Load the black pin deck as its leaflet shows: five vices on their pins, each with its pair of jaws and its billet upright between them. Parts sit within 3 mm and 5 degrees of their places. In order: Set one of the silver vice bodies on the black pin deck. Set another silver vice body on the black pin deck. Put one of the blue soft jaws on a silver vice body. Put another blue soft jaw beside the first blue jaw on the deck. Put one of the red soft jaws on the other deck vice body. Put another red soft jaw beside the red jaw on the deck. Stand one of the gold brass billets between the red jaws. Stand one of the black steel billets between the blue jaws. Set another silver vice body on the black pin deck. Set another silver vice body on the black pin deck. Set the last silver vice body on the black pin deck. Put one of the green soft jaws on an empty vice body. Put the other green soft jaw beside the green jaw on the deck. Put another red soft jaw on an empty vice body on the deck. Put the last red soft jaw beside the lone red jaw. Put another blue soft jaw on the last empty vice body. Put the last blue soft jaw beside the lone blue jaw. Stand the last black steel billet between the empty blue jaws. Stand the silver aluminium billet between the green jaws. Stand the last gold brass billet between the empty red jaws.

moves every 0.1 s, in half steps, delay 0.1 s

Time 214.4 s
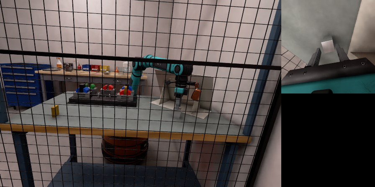C515 R561574446500600500543500590050

R497522504
hold
hold
hold
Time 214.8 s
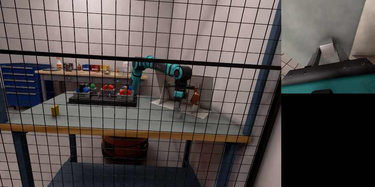C515 R561578446500600500543500590050

R498498501500498500460
R498498501500498500460
R498498501500500500460
R498498501500500500490
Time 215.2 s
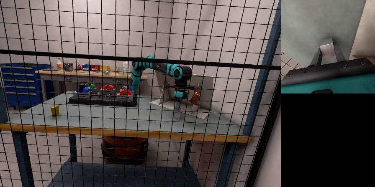C515 R561578446500600500542500591038

R498498501500500500490
R498498501500500500490
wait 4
R497484503
R495470503499502498500
R477444506499506498500
R454426510501508497500
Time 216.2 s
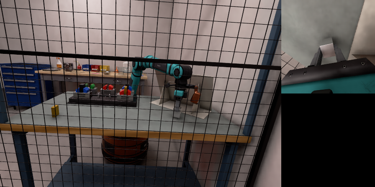C515 R561576446500600500543500590038

R423426515501512497500
R397438518501514497500
R380456520501518497500
R373466522501518497500
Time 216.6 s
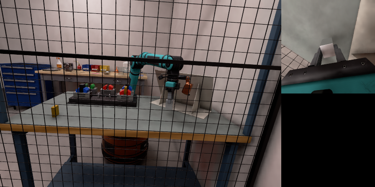C515 R546564449502600501550498587038

R373474524501520497500
R373476528501520497500
R374476532501520497500
R376476534500522497500
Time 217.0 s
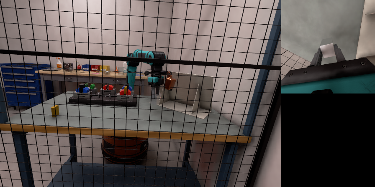C515 R523560453504600501560497580038

R379474536500522497500
R379476539500524497500
R379476542500524497500
R379476545500524497500
